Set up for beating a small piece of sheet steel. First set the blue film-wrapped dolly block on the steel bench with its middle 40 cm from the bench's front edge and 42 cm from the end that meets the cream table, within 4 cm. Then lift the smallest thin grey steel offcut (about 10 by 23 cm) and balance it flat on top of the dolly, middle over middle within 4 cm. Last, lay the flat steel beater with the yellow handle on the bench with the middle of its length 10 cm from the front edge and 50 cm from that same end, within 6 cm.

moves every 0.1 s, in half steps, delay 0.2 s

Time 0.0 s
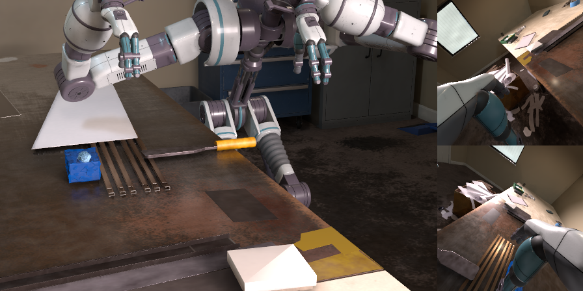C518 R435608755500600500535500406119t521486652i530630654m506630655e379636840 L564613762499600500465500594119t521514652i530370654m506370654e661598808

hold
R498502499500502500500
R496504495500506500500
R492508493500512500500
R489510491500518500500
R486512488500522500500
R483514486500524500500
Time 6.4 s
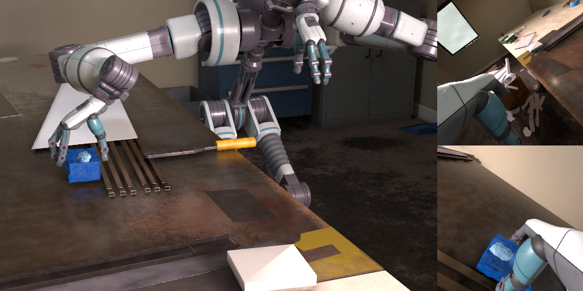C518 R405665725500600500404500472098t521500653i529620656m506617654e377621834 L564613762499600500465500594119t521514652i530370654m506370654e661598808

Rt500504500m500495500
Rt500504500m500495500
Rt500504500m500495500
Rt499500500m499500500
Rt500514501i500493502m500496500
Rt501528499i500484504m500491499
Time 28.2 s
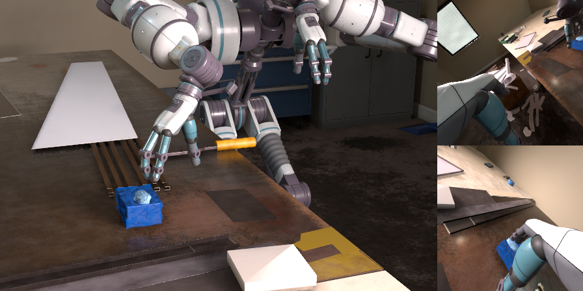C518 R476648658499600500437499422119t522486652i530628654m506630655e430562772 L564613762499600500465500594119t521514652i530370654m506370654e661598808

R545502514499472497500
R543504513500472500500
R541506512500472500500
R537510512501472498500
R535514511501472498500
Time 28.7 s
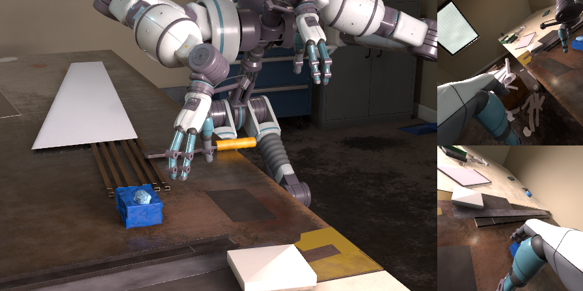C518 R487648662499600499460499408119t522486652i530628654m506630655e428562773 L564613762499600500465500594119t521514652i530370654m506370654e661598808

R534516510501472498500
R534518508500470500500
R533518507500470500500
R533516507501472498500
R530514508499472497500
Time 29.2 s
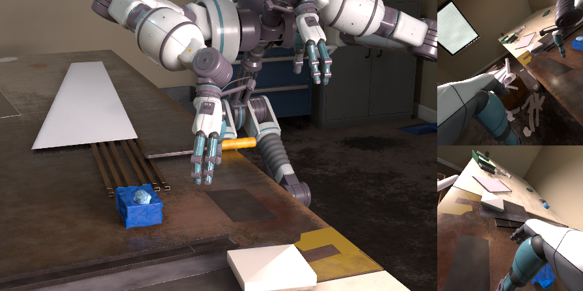C518 R497652664499600500486499401119t522486652i530628654m506630655e427564773 L564613762499600500465500594119t521514652i530370654m506370654e661598808

R530516508499472497500
R533518507500472500500
R533520507500472500500
R533520507501472498500
R530522508501472498500
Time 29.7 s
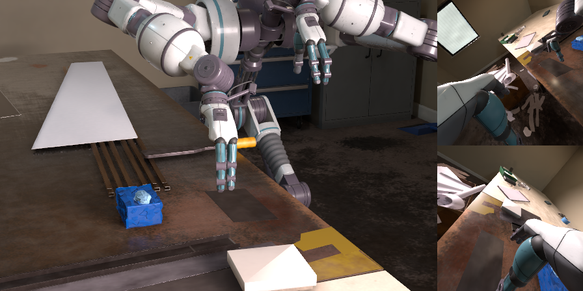C518 R505657666499600499512500401119t522486652i530628654m506630655e427566772 L564613762499600500465500594119t521514652i530370654m506370654e661598808

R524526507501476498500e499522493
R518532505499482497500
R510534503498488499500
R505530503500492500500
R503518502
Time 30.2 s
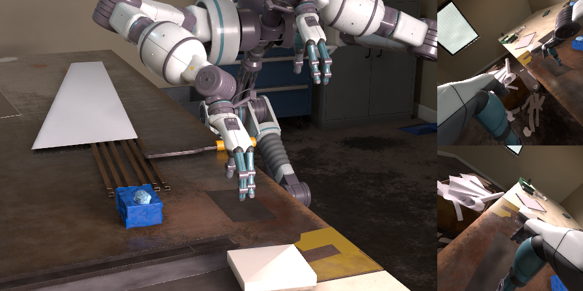C518 R512664668500600499533500406119t522486652i530628654m506630655e427571770 L564613762499600500465500594119t521514652i530370654m506370654e661598808

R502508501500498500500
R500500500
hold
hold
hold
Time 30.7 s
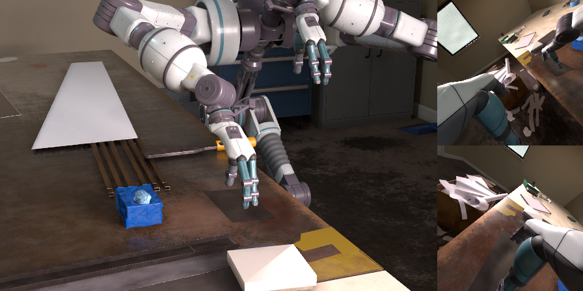C518 R512667668499600499536500407119t522486652i530628654m506630655e428572769 L564613762499600500465500594119t521514652i530370654m506370654e661598808

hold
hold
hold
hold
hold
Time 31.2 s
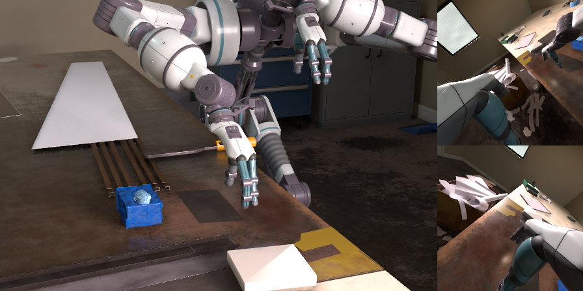C518 R512667668499600499536500407119t522486652i530628654m506630655e428572770 L564613762499600500465500594119t521514652i530370654m506370654e661598808

R493500501
R487500499
R476500498501502498500
R469500498
R463500497
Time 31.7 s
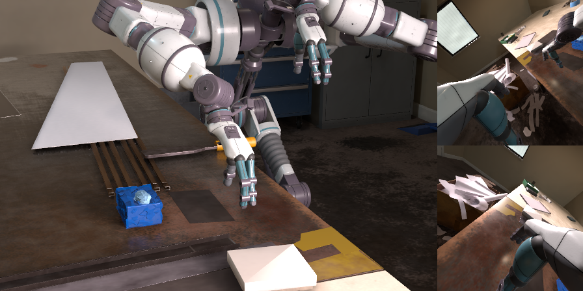C518 R510667668500600499536500407119t522486652i530628654m506630655e426572771 L564613762499600500465500594119t521514652i530370654m506370654e661598808

R458500497500502500500
R456500496
R456500496498502499500
R456500496498502499500
R456502496
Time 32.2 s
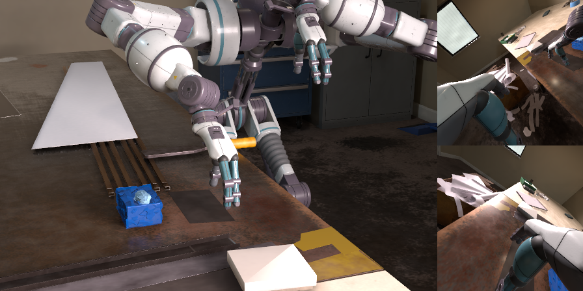C518 R500667667500600500534499406119t522486652i530628654m506630655e420574774 L564613762499600500465500594119t521514652i530370654m506370654e661598808

R463502497500502500500
R469506498
R479508497
R488510498
hold
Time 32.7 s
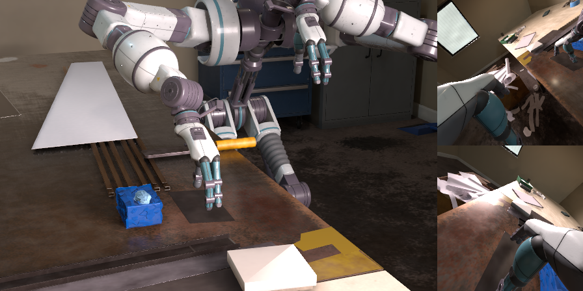C518 R490668666501600499533499406119t522486652i530628654m506630655e415576778 L564613762499600500465500594119t521514652i530370654m506370654e661598808

hold
hold
R500500500
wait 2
R500502500
R500504500
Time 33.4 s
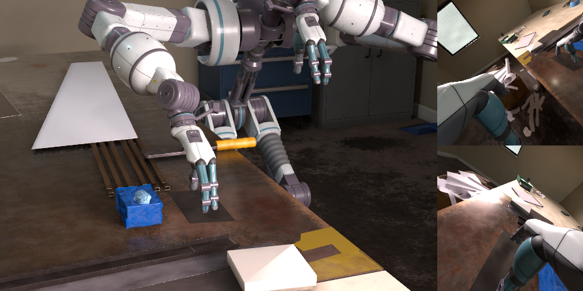C518 R489669666501600499533499406119t522486652i530628654m506630655e415576778 L564613762499600500465500594119t521514652i530370654m506370654e661598808

R502506501
R502506501
R500508500
R500508500
R500510500
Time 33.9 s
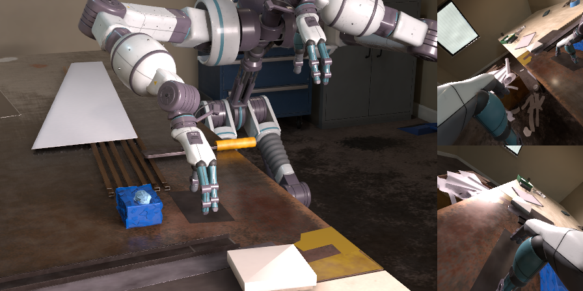C518 R489671666501600499533499405119t522486652i530628654m506630655e415576777 L564613762499600500465500594119t521514652i530370654m506370654e661598808

R500510500
R500510500
R500508500
R498510499
R498512499
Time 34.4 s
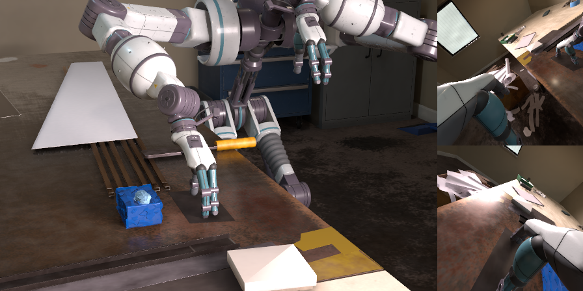C518 R489672666501600498533498406119t522486652i530628654m506630655e416577777 L564613763499600500465500594119t521514652i530370654m506370654e661598808

R501502498500500500500
R500500500m499501500
hold
Rt500501500
hold
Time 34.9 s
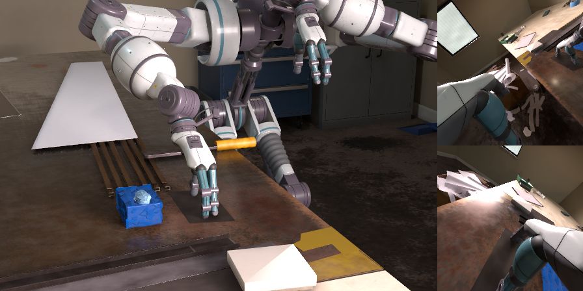C518 R489673666501600498533498406119t522486652i530628654m506630654e415577777 L564614762499600500465500594119t521514652i530370654m506370654e661598808

hold
R500502500503500499500
hold
R499506502
R497508501m501499500
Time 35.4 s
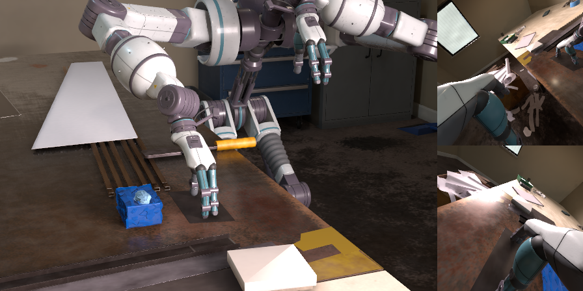C518 R489672666501600499533498406119t522487652i530628654m505631654e416577777 L564613763499600500465500594119t521514652i530370654m506370654e661598808

R497510501
R500510500
R500512500
Rm500499501
Rm500499501
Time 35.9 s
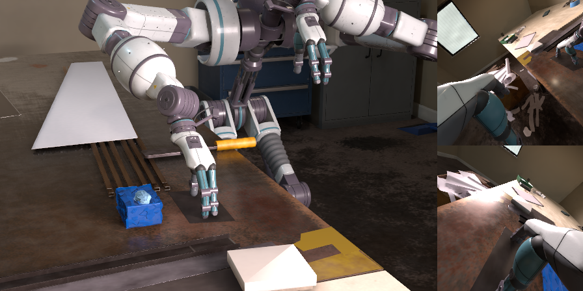C518 R489673666501600498533497406119t522486652i530628654m506631654e415577777 L564613763499600499465500594119t521514652i530370654m506370654e661598808

hold
Rm500498501
Rm500498502
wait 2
Rt500500499
Rt500501499
hold
Rt500504501m501499500
Rt501506502
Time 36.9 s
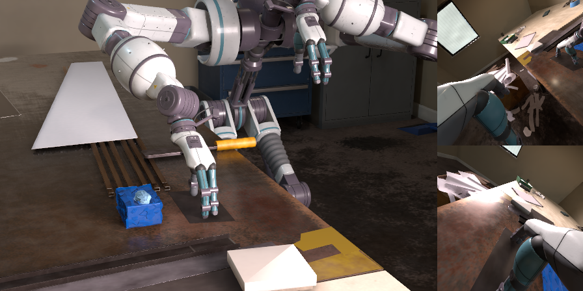C518 R489673666501600497533497406119t521487651i530628654m506630655e415577777 L564613763499600499465500594119t521514652i530370654m506370654e661598808

hold
hold
hold
hold
Rt500503501m500498501
hold
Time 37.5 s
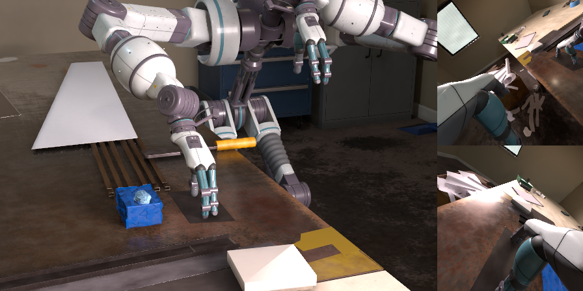C518 R489673666501600498533498406119t522490652i530628654m506631654e415577777 L564613763499600499465500594119t521514652i530370654m506370654e661598808

hold
Rt500502500
Rm500498501
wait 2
Rm500497500
hold
R499514502500500500500
R499514502498500499500
hold
R498516499498502499500
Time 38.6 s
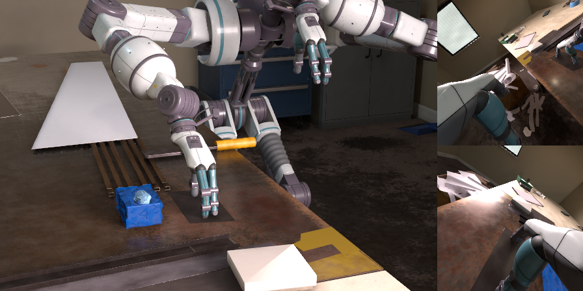C518 R489673666501600498533497406117t521491652i530628654m506629654e415577777 L564613763499600499465500594119t521514652i530370654m506370654e661598808

R500516500
R503516502498504499500m500499501
R507514504497508501500t502501500m500500501
R510514506497512501500
R517516507498516499500t505501501m501499501
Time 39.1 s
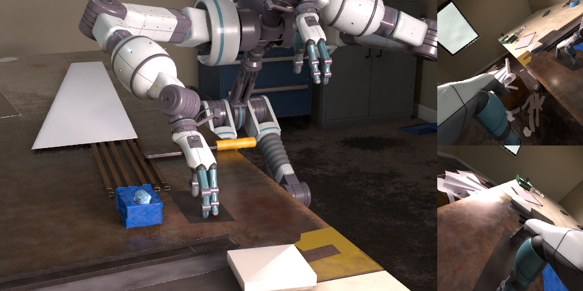C518 R490673667501600497530497405117t518491652i530628654m505630655e416576777 L564613763499600499465500594119t521514652i530370654m506370654e661598808

R519516506498518499500t506500501
R521514507498518499500t507501501
R520514509498518499500
R520514509498518499500t507503501
R518514508499518502500m501497500
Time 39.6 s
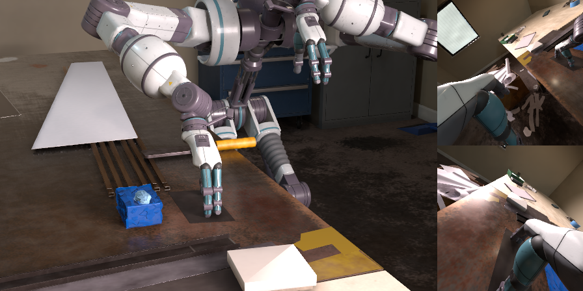C518 R494673669501600497515497401119t521488651i530628654m506631655e418575775 L564613763499600500465500594119t521514652i530370654m506370654e661598808

R521514507499518502500
R521514507498520499500
R520514509498520499500
R520514509500518500500t503502500
R521514507499518502500t502502500
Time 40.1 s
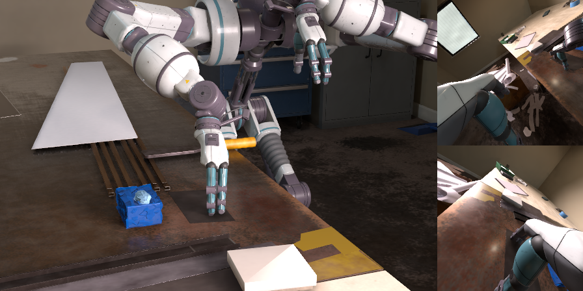C518 R499673671500600497499497400119t524489652i530628654m506631654e423574772 L564613763499600500465500594119t521514652i530370654m506370654e661598808

R521514507499518502500
R521516507499518502500t505501501m500497501
R518516508497518501500t505501500
R518514508497518501500t504501500
R517514507500516500500m500496500
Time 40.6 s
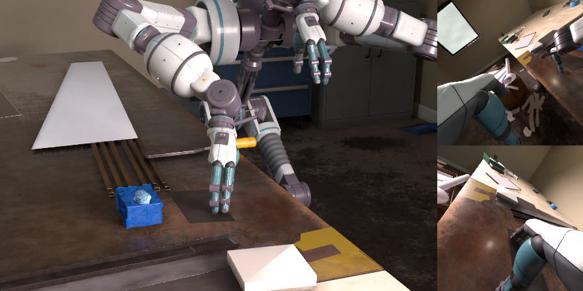C518 R504673673499600497483497401119t522489652i530628654m506631654e429572769 L564613763499600499465500594119t521514652i530370654m506370654e661598808

R513514505499512502500
R510514503499510502500
Rt504501501m500497501
hold
hold
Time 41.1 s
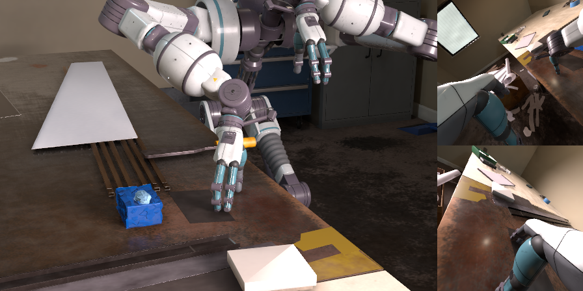C518 R507673674499600497474497404119t522489651i530628654m506630654e433571767 L564613763499600499465500594119t521514652i530370654m506370654e661598808

hold
R502516501
Rm501498501
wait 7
Rm501499500
hold
Rt503501500
Rm501499501
hold
hold
Rt504501500
hold
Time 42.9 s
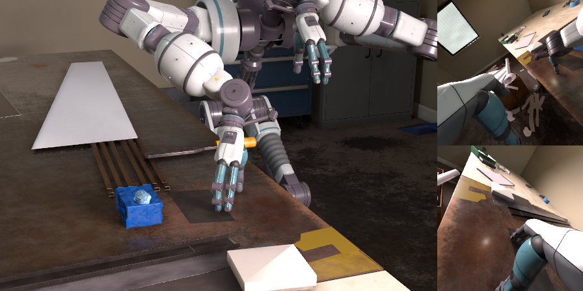C518 R508673674498600497474497404119t522490651i530628654m506630655e433571766 L564613763499600499465500594119t521514652i530370654m506370654e661598808

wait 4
R500508500
R500500500m501499500
R500490500
R500482500
R499476502498500499500t497497501m499501500
R499478502t496496501
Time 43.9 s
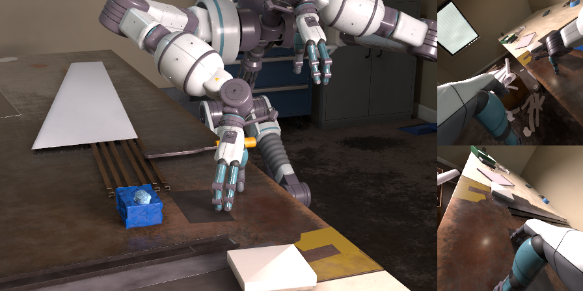C518 R508672674498600497473497404117t525491651i530628654m507629655e432570767 L564614762499600500465500594119t521514652i530370654m506370654e661598808

R500488500
Rt498499500
hold
hold
hold
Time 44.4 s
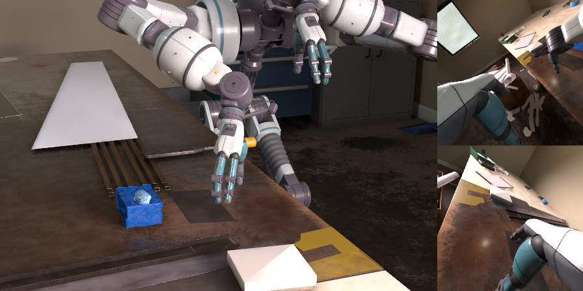C518 R508668674499600496473496404119t522486652i530628654m506630655e431569768 L564613762499600500465500594119t521514652i530370654m506370654e661598808

Ri499502499m500492500
R500500500i496502499m500463493
Ri493502499m501434468
Ri493503498m502438447
Rm503463451
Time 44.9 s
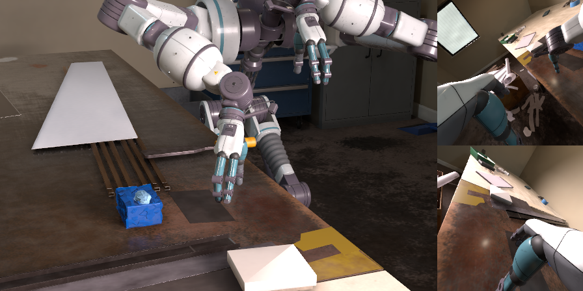C518 R508668674499600496473496404102t521487652i526628654m505592647e431569768 L564613762499600500465500594119t521514652i530370654m506370654e661598808

Rm502488472
hold
Rm500499493
Rt500505501i500494502m500500495
R497500498500504500500
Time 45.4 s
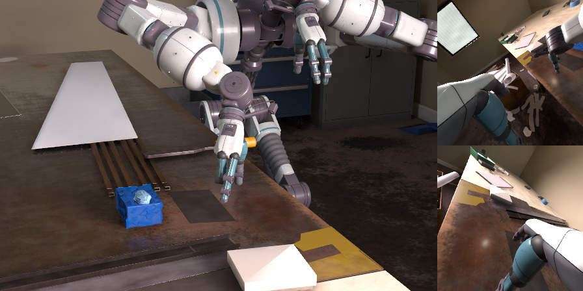C518 R508668674499600496473496404085t521487652i522630652m508554597e431569768 L564613762499600500465500594119t521514652i530370654m506370654e661598808

R492500498500510500500
R489500496500514500500
R487502495501520498500
R482502495503524499500
R481500494502526501500
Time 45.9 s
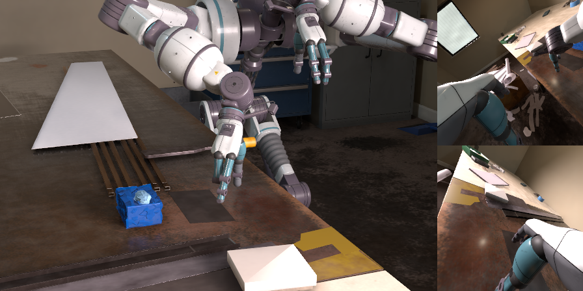C518 R505668673499600496464496407077t521492653i522624654m508555593e433569767 L564613762499600500465500594119t521514652i530370654m506370654e661598808

R479500493500528500500
R481500494500530500500
R481500494502528501500
R481500494502528501500
R479502493500528500500
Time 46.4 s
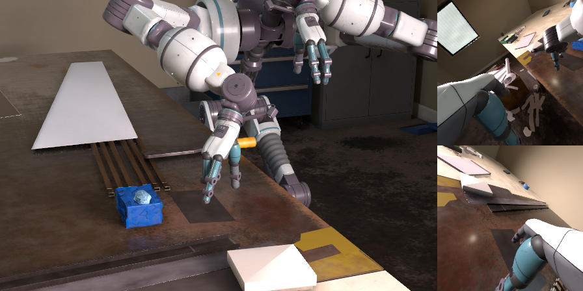C518 R500668672499600498441498419077t521492653i522624654m508555593e437569765 L564613762499600500465500594119t521514652i530370654m506370654e661598808

R479502493500528500500
R481500494503528499500
R481500494503528499500
R479500493502528501500
R478500494502528501500
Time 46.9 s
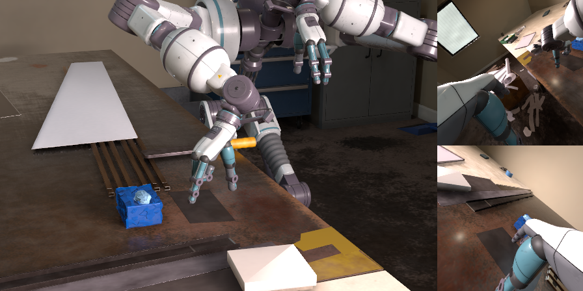C518 R495668670500600499422499438077t521492653i522624654m508555593e441569763 L564613762499600500465500594119t521514652i530370654m506370654e661598808

R481500494500528500500
R481504494500528500500
R482506495502526501500
R484510496502522501500e512516491
R490510497500516500500
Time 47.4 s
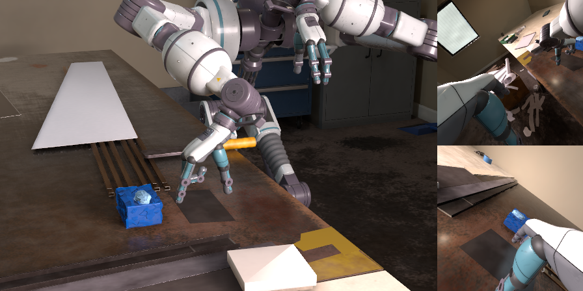C518 R489669668500600500409500460077t521492653i522624654m508555593e445571761 L564613762499600500465500594119t521514652i530370654m506370654e661598808

R492510498500512500500
hold
hold
hold
hold
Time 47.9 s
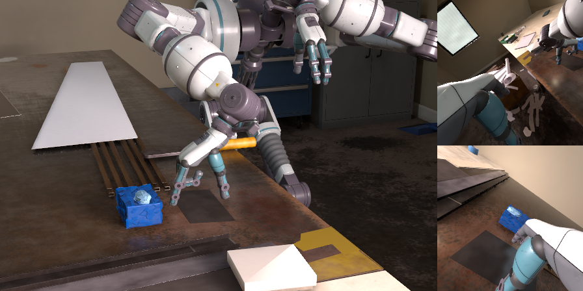C518 R488671667500600500405500468077t521492653i522624654m508555593e447573759 L564613762499600500465500594119t521514652i530370654m506370654e661598808

R500502500
R500506500
R500508500
R501510498
R501510498
R501510498
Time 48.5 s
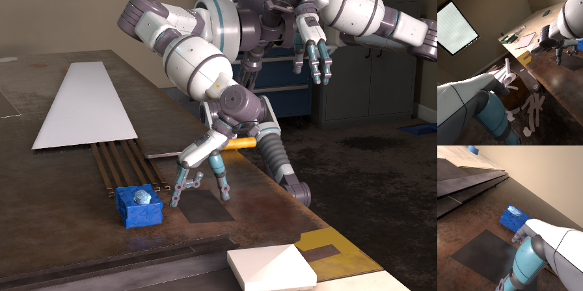C518 R488672667500600500405500468077t521492653i522624654m508555593e447574759 L564613762499600500465500594119t521514652i530370654m506370654e661598808

R500510500
R500510500
R500508500
R500506500
hold
hold
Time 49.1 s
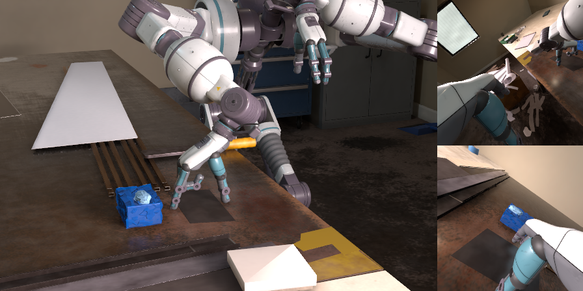C518 R488673667500600500405500468077t521492653i521624654m508555593e447574759 L564613763499600500465500594119t521514652i530370654m506370654e661598808

Rt501503501i500497501
Rt501506500i500493500
Rt500506500i500494500
R498506499
Rt500506500i500493500
Rt500507501i500492501
Rt500508501i500491501
R500506500t500507501i500491501
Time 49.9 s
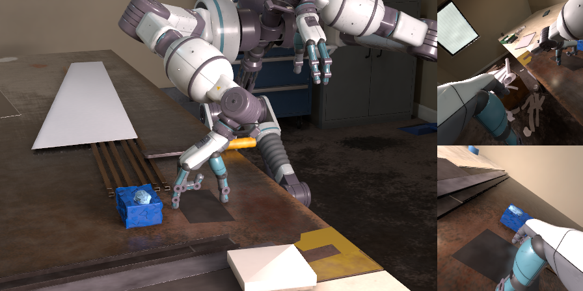C518 R488673667500600500405500468070t521497653i521619654m508555593e447574759 L564613763499600500465500594119t521514652i530370654m506370654e661598808

Rt500506500
hold
Rt501504500i501494500
Rt500506500
R499506502i501494500
Rt500506500i500493500
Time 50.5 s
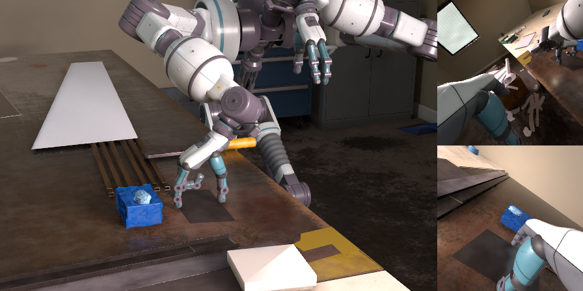C518 R488673667500600500405500468059t521503653i521611654m508555593e448574759 L564613763499600500465500594119t521514652i530370654m506370654e661598808

R498506499t500506500i500493498
Rt500506500i500492496
Rt501505499i501495498
Rt501505501i501494502m500500499
Rt501507501i501494503m500500496
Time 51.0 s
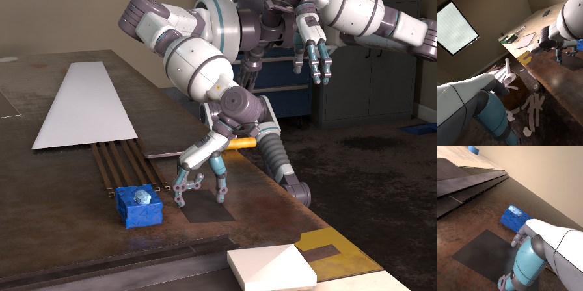C518 R488673667501600500405501468050t521508653i521602651m508555593e447574759 L564613763499600500465500594119t521514652i530370654m506370654e661598808

Rt501510500i501492499
Rt500509500i501492496m500500496
Rt500509499i501494495m500500496
R497506501t500508500i500497497m500500496
R498502499500500500500t500509500i500497498m500500496
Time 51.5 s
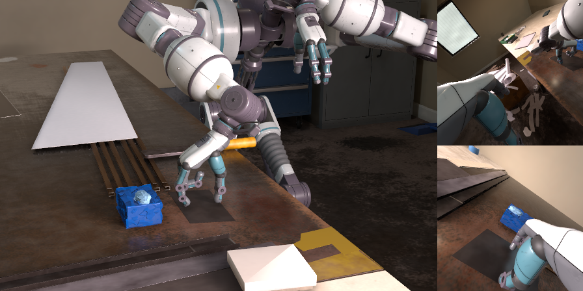C518 R488672667501600500405501468038t521515653i523592649m508555588e447574759 L564613763499600500465500594119t521514652i530370654m506370654e661598808

Ri500498498m500500496
Rm500500496
R500502500t501503500m500500496
Rt501503499i500500499m500500497
Rm500501497
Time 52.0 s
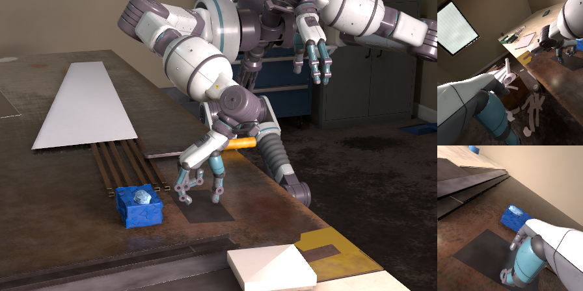C518 R488672667501600500405501468029t521522653i523589647m508555581e447574759 L564613763499600500465500594119t521514652i530370654m506370654e661598808

hold
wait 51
R500492500499496502500t500497501i500503502m500500501
R500484500499492502500t499483503i498517508m500499506
R500480500501488503500t500472502i498534508m500501509
R498482499501484503500t500470499i499534504m500499512
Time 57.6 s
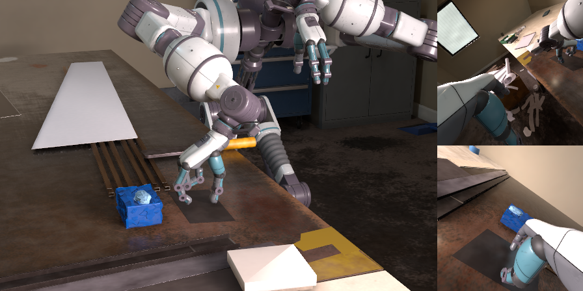C518 R488671667501600500406500466030t522523653i523591647m508556579e446573760 L564614762499600500465500594119t521514652i530370654m506370654e661598808

R497490498500478500500t500477497m500499509
R497496498500474500500i501508498
R495498497500472500500
R495498497500472500500
R494498499498472499500
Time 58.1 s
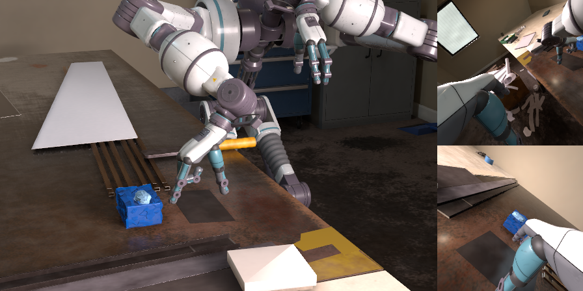C518 R488668667499600500414499449083t521487652i522628653m508554592e441571762 L564613762499600500465500594119t521514652i530370654m506370654e661598808

R492498498498472499500
R495498497501472498500
R495498497501474498500
R496498500500474500500
R494498499498472499500
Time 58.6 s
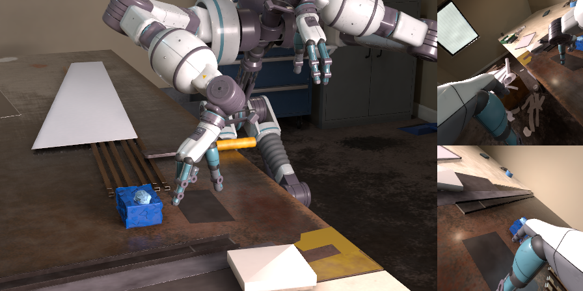C518 R486668666499600500430500428083t521486652i522625654m508554593e433570766 L564613762499600500465500594119t521514652i530370654m506370654e661598808

R495496497499472497500
R494496499501472498500
R492498498500472500500
R491502495498472499500
R489502496498472499500
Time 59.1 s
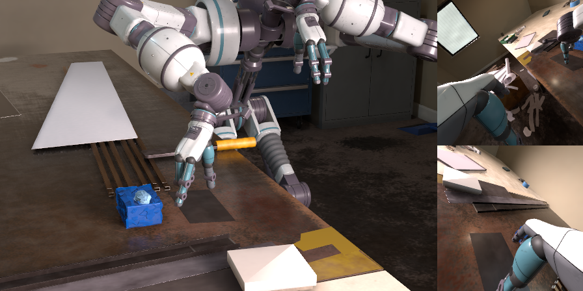C518 R484667666499600500451500413083t521486652i522625654m508554593e426571771 L564613762499600500465500594119t521514652i530370654m506370654e661598808

R487502495500474500500
R485502494501474498500
R485502494501472498500
R483500493498472499500e471516518
R482500495498472499500e471518518
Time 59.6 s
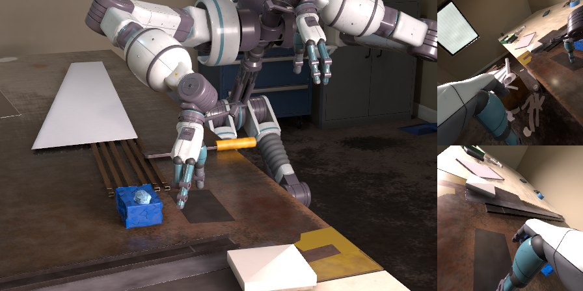C518 R481668664499600500475500403083t521486652i522625654m508554593e419573775 L564613762499600500465500594119t521514652i530370654m506370654e661598808

R482502495501472498500
R483502493501474498500
R484500491500474500500
R483500493498472499500
R483502493499472497500
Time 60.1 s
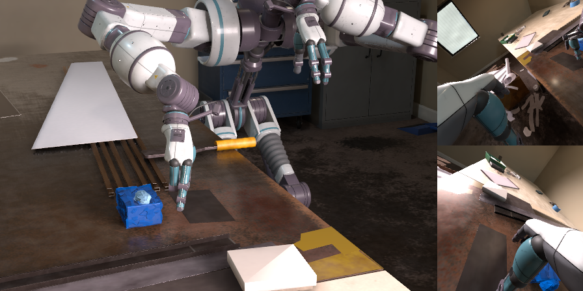C518 R477668662499600500500500400083t521486652i522625654m508554593e414577778 L564613762499600500465500594119t521514652i530370654m506370654e661599808

R483504493501474498500
R486508492500476500500
R491512495500478500500
R492514498498484499500
R496512500498490499500
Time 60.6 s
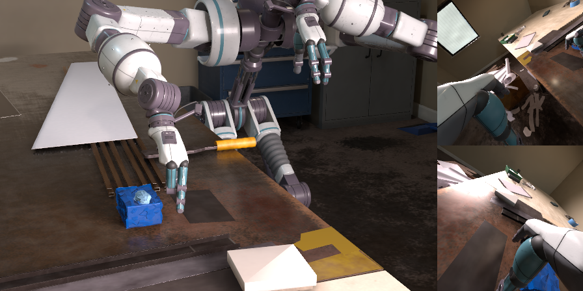C518 R473669660499600500525500403083t521486652i522625654m508554593e411580780 L564613762499600500465500594119t521514652i530370654m506370654e661599808

R497506501501494498500
R500502500
R500500500500500500500
hold
R500500500
